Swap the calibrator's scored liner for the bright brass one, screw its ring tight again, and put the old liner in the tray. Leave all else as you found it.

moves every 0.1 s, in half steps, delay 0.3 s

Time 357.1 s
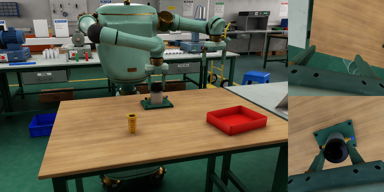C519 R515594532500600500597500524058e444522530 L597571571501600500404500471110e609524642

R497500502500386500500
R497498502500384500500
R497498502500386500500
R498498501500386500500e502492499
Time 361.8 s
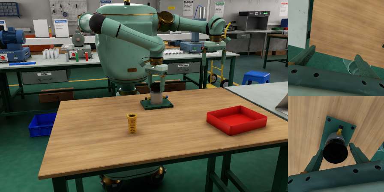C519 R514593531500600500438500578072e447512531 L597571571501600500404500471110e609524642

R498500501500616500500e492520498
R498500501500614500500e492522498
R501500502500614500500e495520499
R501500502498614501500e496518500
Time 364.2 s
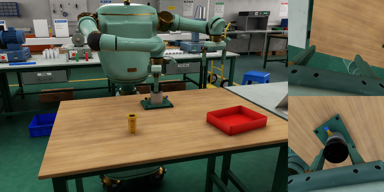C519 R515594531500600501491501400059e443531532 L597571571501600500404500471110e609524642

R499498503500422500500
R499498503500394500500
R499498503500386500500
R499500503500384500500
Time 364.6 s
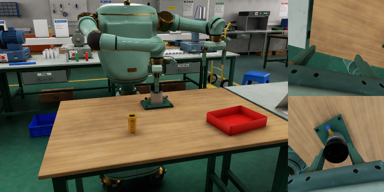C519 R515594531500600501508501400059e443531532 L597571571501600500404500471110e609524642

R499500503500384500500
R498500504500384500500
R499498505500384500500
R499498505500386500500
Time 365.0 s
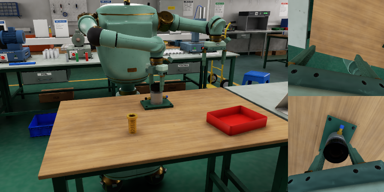C519 R515593531500600500571501430059e443525531 L597571571501600500404500471110e609524642

R498498504500386500500
R498498504500386500500
R498498504500386500500
R498498504500386500500e503488501
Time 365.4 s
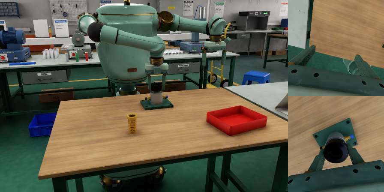C519 R515593531499600500599501516059e444520530 L597571571501600500404500471110e609524642

R498498504500386500500
R498498504500384500500
R498498504500386500500
R497498502500386500500
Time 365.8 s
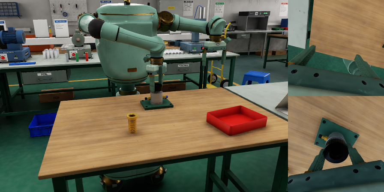C519 R514593531500600499555501583059e445517530 L597571571501600500404500471110e609524642

R497498502500386500500
R498498501500384500500
R498498501500386500500
R498498501500386500500
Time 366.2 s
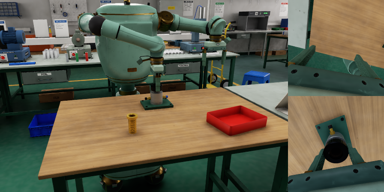C519 R514593531500600499476501597059e446514531 L597571571500600500404500471110e609524642

R498500501500386500500
R498500501500384500500
R497500502500386500500
R497500502500386500500
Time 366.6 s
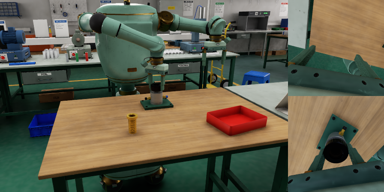C519 R514593531501600500412501548059e447511531 L597571571501600500404500471110e609524642

R497500502500386500500
R498498501500386500500
R498498501500386500500
R498498501500418500500
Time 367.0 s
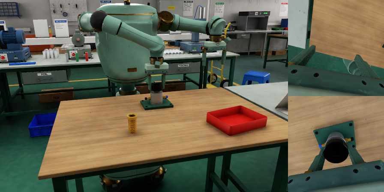C519 R515593531501600500405501467059e448508532 L597571571501600500404500471110e609524642

R498498501500462500500
hold
hold
R498498501500502500514
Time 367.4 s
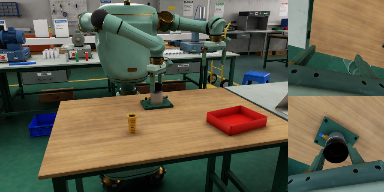C519 R515593531500600501446501416059e449507532 L597571571501600500404500471110e609524642

hold
hold
hold
hold
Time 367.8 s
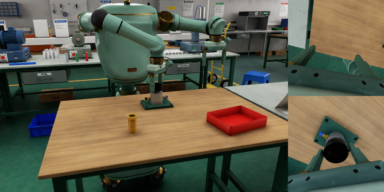C519 R515593531500600501447501415071e449507532 L597571571501600500404500471110e609524642

R500500500500530500500
R498500501500572500500
R498500501500600500500
R498500501500608500500
R500500500500608500500e494514497
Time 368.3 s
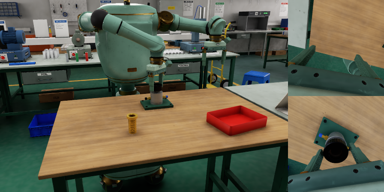C519 R515593531500600501440501420073e449507532 L597571571501600500404500471110e609524642

R500500500500608500500e493514495
R500498500500608500500e495512496
R501498502500606500500
R501498502498606501500
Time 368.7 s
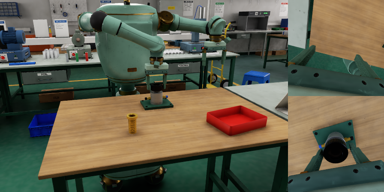C519 R514593531500600501400500491073e448509532 L597571571501600500404500471110e609524642

R498500501498606501500
R498498501499576498500
R498498501499534498500
R500498500500508500500
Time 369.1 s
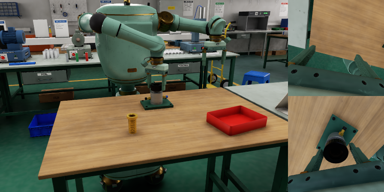C519 R514593531500600500423500564073e447511531 L597571571501600500404500471110e609524642

hold
hold
R498500501500500500475
hold
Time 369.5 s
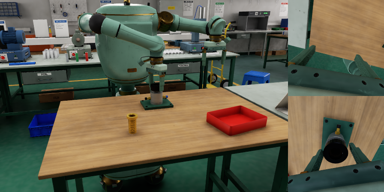C519 R514593531500600500441500581073e447512531 L597571571501600500404500471110e609524642

hold
hold
R498500501500498500500
R499498503500468500500
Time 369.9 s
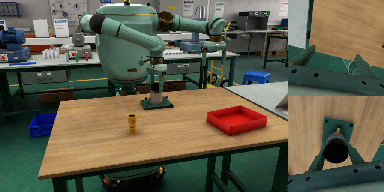C519 R514593531500600500441500581059e447512531 L597571571501600500404500471110e609524642

R499498503500426500500
R499496503500400500500
R499496503500392500500
R499496503500392500500
R498494504500392500500
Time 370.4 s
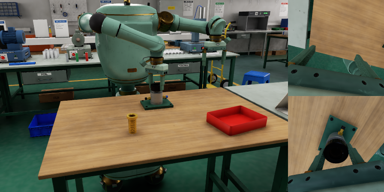C519 R514593531500600500418500557059e447511531 L597571571501600500404500471110e609524642

R498494504500392500500
R498492504500392500500
R495492503500392500500
R496492505500392500500
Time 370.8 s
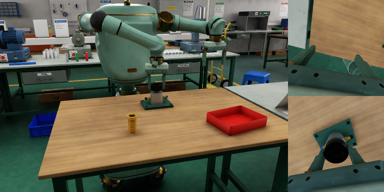C519 R515593531500600500401500483059e448509531 L597571571500600500404500471110e609524642

R498490504500422500500
R499490503501464502500
R498492501
hold
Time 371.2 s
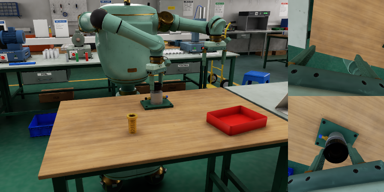C519 R515592531501600500440501420059e448506532 L597571571501600500404500471110e609524642

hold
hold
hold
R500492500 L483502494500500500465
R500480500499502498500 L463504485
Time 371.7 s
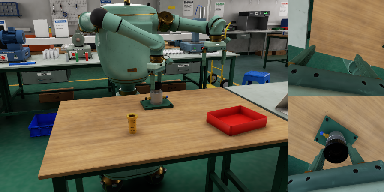C519 R514591531500600501447501415059e448505532 L597571571501600500404500471110e609524642

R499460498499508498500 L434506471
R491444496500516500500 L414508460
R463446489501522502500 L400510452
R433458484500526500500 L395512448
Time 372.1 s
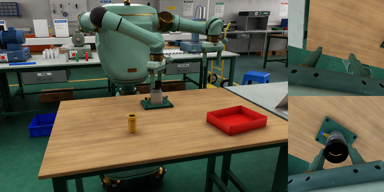C519 R515589531500600500446500416059e448504532 L593572570500600500404500471075e609526639

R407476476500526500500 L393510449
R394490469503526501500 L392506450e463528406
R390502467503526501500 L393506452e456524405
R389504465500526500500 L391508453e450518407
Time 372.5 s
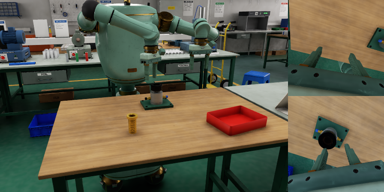C519 R505578528501600500433500426048e440497530 L571574559501600500404501471075e606534623

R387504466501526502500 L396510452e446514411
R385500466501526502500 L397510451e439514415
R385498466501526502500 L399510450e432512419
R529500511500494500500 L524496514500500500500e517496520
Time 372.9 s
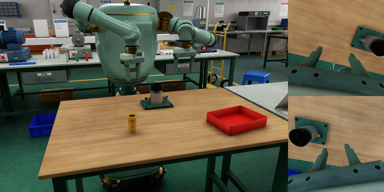C519 R486578522501600500422501438048e419494527 L552576550501600500404501471075e597538603

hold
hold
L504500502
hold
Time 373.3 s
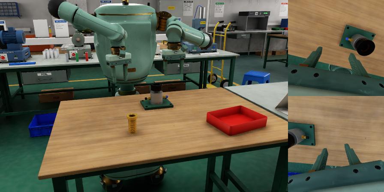C519 R470578517502600501415502447048e406493528 L537577543502600501404502471075e589539591

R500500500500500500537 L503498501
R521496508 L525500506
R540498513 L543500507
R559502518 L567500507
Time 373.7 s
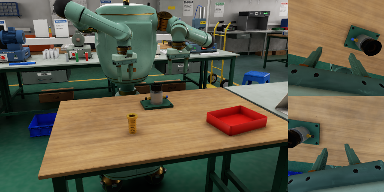C519 R476579519501600501417501444048e411493527 L543576546501600500404501471075e593539596

R579506523 L587500507e528502556
R592508530 L603502509e527504558
R593508531 L596502509e523500551
R589508529 L571500507e516498535
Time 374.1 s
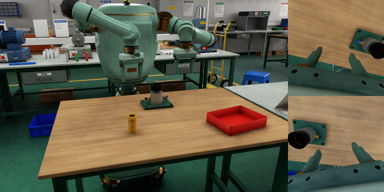C519 R484579521501600500418501443085e418494527 L552576547501600500404501471075e596539601

R580504525 L543498502
R561504520
R538502513 L504498500
R517498506
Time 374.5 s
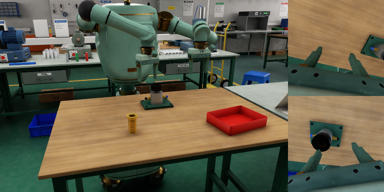C519 R503580527500600501417500444085e436497529 L571577548500600500404500471075e601539611

hold
hold
hold
hold
